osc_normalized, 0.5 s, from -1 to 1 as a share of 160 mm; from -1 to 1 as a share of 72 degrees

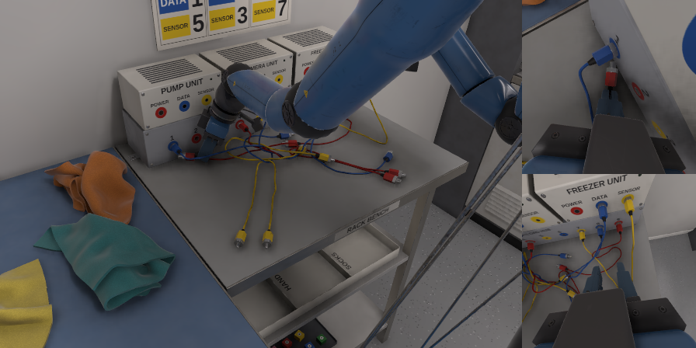R 543 -223 185, 53 0 -85, -1 -100 -1, 29. L 660 190 18, 26 31 -91, 77 -64 0, 3. Base. Camera -162 613 629, 65 -48 -59, -58 -82 2

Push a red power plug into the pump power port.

[0.000, 0.000, 0.000, 0.000, 0.000, 0.000, 0.39, -0.027, -0.015, 0.002, 0.003, -0.006, -0.075, 1.00, 0.000, 0.000, 0.000]
